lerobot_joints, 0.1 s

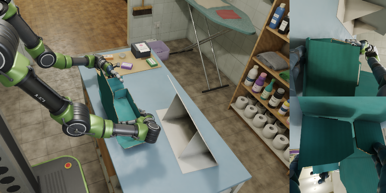R joints 12 21 48 72 -75 145, 536 -110 67, -35 81 -48, -92 -39 2, 126, tips 0 -74 145, 12 75 146, -12 74 146. L joints 15 13 57 101 -96 62, 556 110 113, 29 -84 -45, 0 -47 88, 119, tips 0 68 145, 12 -67 146, -12 -69 146. Torso joints 744. Base. Camera 204 -879 1025, 34 64 -69, 91 -42 6
{"right_j1.pos": 11.7, "right_j2.pos": 21.2, "right_j3.pos": 48.2, "right_j4.pos": 71.8, "right_j5.pos": -74.6, "right_j6.pos": 145.0, "right_grip.pos": 100, "right_thumb_x.pos": 0.0, "right_thumb_y.pos": -74.5, "right_thumb_z.pos": 145.2, "right_index_x.pos": 11.5, "right_index_y.pos": 75.0, "right_index_z.pos": 145.9, "right_middle_x.pos": -11.5, "right_middle_y.pos": 73.8, "right_middle_z.pos": 146.5, "left_j1.pos": 15.0, "left_j2.pos": 12.6, "left_j3.pos": 56.6, "left_j4.pos": 101.2, "left_j5.pos": -96.2, "left_j6.pos": 61.9, "left_grip.pos": 95, "left_thumb_x.pos": 0.0, "left_thumb_y.pos": 68.0, "left_thumb_z.pos": 145.5, "left_index_x.pos": 11.5, "left_index_y.pos": -67.3, "left_index_z.pos": 146.4, "left_middle_x.pos": -11.5, "left_middle_y.pos": -69.4, "left_middle_z.pos": 145.7, "t1.pos": 744.5, "forward.pos": 0.0, "left.pos": 0.0, "turn_left.pos": 0.0}

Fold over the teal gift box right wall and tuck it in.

{"right_j1.pos": 11.8, "right_j2.pos": 21.0, "right_j3.pos": 47.0, "right_j4.pos": 73.9, "right_j5.pos": -74.4, "right_j6.pos": 141.1, "right_grip.pos": 92, "right_thumb_x.pos": 0.0, "right_thumb_y.pos": -72.3, "right_thumb_z.pos": 146.1, "right_index_x.pos": 11.5, "right_index_y.pos": 48.8, "right_index_z.pos": 153.0, "right_middle_x.pos": -11.5, "right_middle_y.pos": 80.1, "right_middle_z.pos": 143.8, "left_j1.pos": 14.5, "left_j2.pos": 14.5, "left_j3.pos": 46.6, "left_j4.pos": 113.1, "left_j5.pos": -99.7, "left_j6.pos": 56.1, "left_grip.pos": 93, "left_thumb_x.pos": 0.0, "left_thumb_y.pos": 67.5, "left_thumb_z.pos": 145.0, "left_index_x.pos": 11.5, "left_index_y.pos": -67.0, "left_index_z.pos": 146.2, "left_middle_x.pos": -11.5, "left_middle_y.pos": -65.9, "left_middle_z.pos": 146.8, "t1.pos": 743.9, "forward.pos": -0.1, "left.pos": 0.0, "turn_left.pos": 0.0}
